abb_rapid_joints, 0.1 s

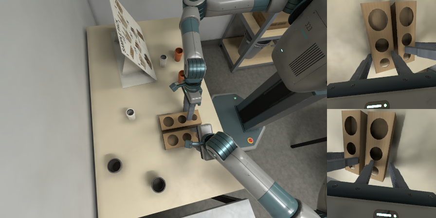R joints 78 15 -88 98 -99 72 -100, 559 99 39, -1 32 -95, 4 -94 -32, 50. L joints 73 55 -81 112 -91 73 -122, 552 224 42, 1 -32 -95, 4 -95 32, 63. Torso joints 659. Camera 765 365 779, -12 -38 -92, -99 15 6
T_ROB_R: MoveAbsJ [78.3,14.7,-88.1,97.9,-98.7,71.6,-99.9], vmax, fine, tool0;
T_ROB_R: g_MoveTo 49.8;
T_ROB_L: MoveAbsJ [73.2,54.7,-81.1,112.3,-91.0,73.0,-122.3], vmax, fine, tool0;
T_ROB_L: g_MoveTo 63.3;
Set_torso [659.5];

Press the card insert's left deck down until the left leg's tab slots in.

T_ROB_R: MoveAbsJ [78.2,14.4,-88.3,97.6,-98.9,71.6,-99.8], vmax, fine, tool0;
T_ROB_R: g_MoveTo 49.9;
T_ROB_L: MoveAbsJ [73.2,55.3,-80.9,112.0,-90.4,73.1,-123.3], vmax, fine, tool0;
T_ROB_L: g_MoveTo 65.1;
